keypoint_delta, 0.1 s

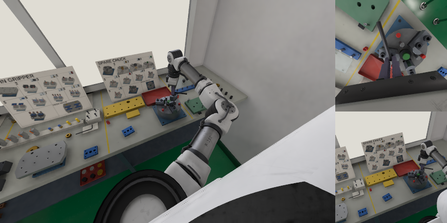R 37 467 583, 0 100 0, -24 0 -97, 7. Base. Head -26 49. Camera 1468, 0 75 66, 100 0 0

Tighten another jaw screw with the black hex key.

R500500500506499489495499510 B500500500
